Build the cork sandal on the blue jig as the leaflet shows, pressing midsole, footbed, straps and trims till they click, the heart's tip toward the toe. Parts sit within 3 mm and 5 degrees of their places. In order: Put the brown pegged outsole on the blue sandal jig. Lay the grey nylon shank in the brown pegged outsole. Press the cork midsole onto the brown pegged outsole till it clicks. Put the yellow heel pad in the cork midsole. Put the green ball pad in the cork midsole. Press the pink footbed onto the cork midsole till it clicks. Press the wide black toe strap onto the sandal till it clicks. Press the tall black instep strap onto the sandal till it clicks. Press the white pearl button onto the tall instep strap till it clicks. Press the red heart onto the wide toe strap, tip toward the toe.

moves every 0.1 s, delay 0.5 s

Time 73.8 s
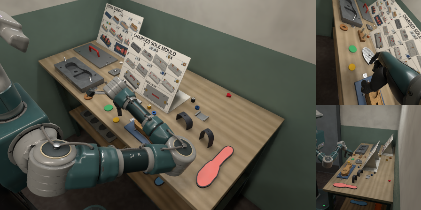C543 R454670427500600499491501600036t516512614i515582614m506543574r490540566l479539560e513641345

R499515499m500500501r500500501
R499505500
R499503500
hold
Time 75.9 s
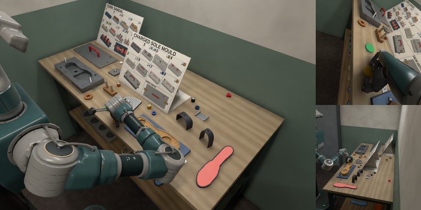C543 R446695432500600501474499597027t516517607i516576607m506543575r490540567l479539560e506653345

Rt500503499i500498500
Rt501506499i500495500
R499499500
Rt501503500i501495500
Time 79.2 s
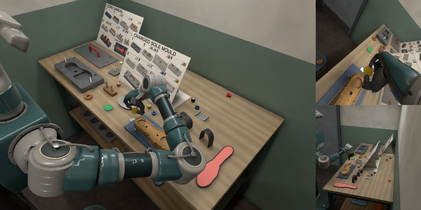C543 R473670422500600501417499555017t517524607i517568608m506545563r490543556l478542551e519636334

hold
R499501500
hold
hold
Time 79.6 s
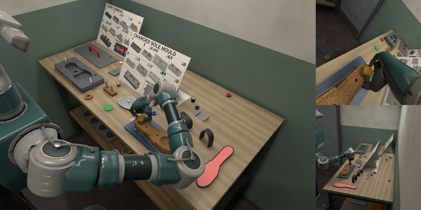C543 R479679420499600501409498542017t517524607i517568608m506545563r490543556l478542550e518639332

hold
R498500500499500500500
R498501500498500500500
R498503499497500500500
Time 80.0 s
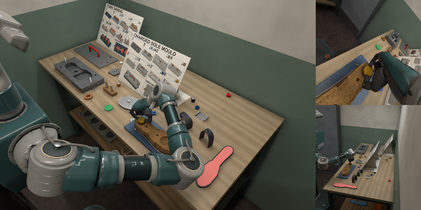C543 R479681420499600501409499542017t517524607i517568608m506545563r490543556l478542550e517640332

R499504499
R499505500
R499506500
R498506500
R498506500
R499499500
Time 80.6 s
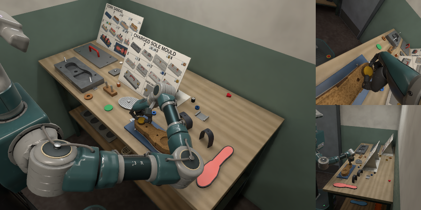C543 R479682420499600500409499542017t517524607i517568608m506545563r490543556l478542550e517640333

R499499500
hold
hold
hold
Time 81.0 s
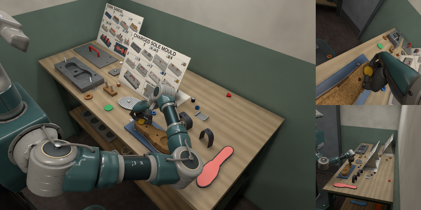C543 R479684419499600498409500542017t517524607i517568608m506545563r490543556l478542550e517641333

hold
R498499500t500504498i501496498
R498498500t500501500i500499500
Rt500499500i500501500
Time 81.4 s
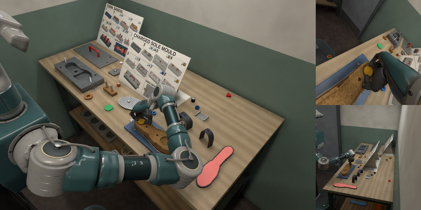C543 R479684419499600498409500542017t517524607i517568608m506545563r490543556l478542550e517641333

R499497500
R499493500t500498500i500501500
R499489500t500498500i500503500m500499503r500498502l500499502
R499485500t499494500i499507500m500499507r500499504l500499503
R499483500t500499500i500503500m500499508r500498507l501498506
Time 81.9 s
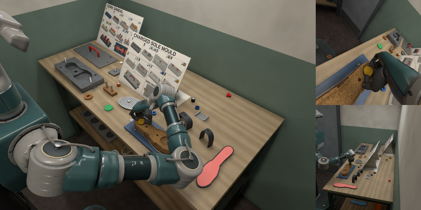C543 R479684419499600498409500542017t517524607i517568608m506545563r490543556l478542550e517641333

R499485500t499497500i499504500m500500506l500499504
R498490500m500500504r500500504l500500502
R498495500m500500503r500500502l500500502
Rr500500502
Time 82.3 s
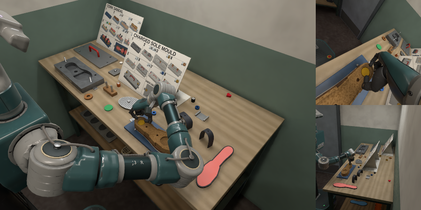C543 R479681419499600498409500542021t517522607i517570608m506544565r490542557l478541552e517640334

R499499500
Rr500500502l501500502
Rr500499501
hold
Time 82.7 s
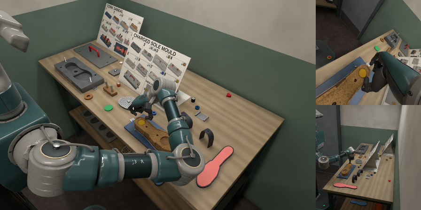C543 R479676419499600498409500542026t516518607i516575608m506543572r490541563l478540556e518638334

R497498500t500499500i500501500
R493491504l500499500
R486483510500501500500t500498500i500502500
R473483520500502500500t500499500
R461489529500502500500t500499501i500502500
R454495534501502500500t500499501e486497539
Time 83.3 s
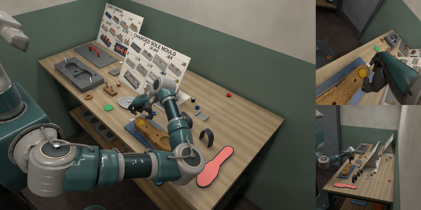C543 R479675419499600498409500542027t516518607i516576608m506543574r490540566l479540559e518637334

R453498535501503499500t499498502i499502502
R453499535501503499500
R452500535501503500500t499497502i499502503
R452502535501503500500t500498502
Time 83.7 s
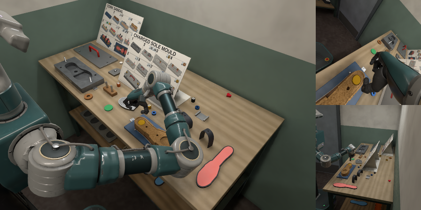C543 R474670423499600498410500543029t516516607i516577608m506543574r490540566l479539559e517636339

R454507534t500498502i500501502
R460520529501502499500e472506529
R468534523e475512520
R481542513501501500500e482518508
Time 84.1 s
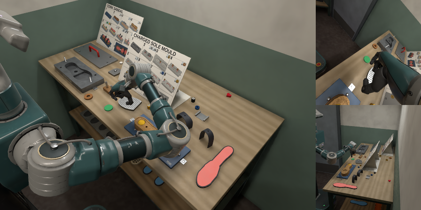C543 R453669439500600499411500546033t515514609i515580610m506543574r490540566l479539559e510635356

R492540505
R498529500
R500515499
R499505499
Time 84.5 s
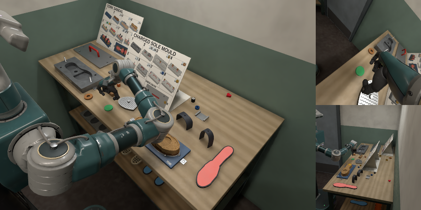C543 R435674451500600499413501549036t515512611i515581612m506543574r490540566l479539559e498636370

R500503499
hold
hold
hold
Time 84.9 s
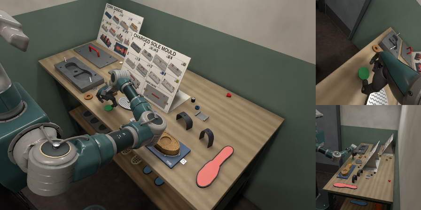C543 R432688454499600499413500550036t515512611i515581612m506543574r490540566l479539559e492642372

hold
hold
hold
hold
